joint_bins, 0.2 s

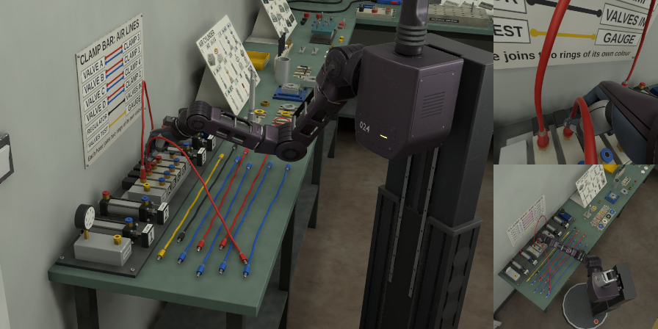R joints 2 29 31 98 2 -71 75, 426 -536 106, 52 -1 -85, 0 -100 2, 0, tips 16 33 104, 15 48 105, 5 36 55, -9 34 50, -18 33 45. Torso joints 770. Base. Camera 1131 990 924, -50 -74 -45, -84 55 3

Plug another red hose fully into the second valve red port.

128 128 128 126 128 130 128 0 127 125 130 127 131 130 128 129 127 128 129 127 128 129 127 128 128 128 128
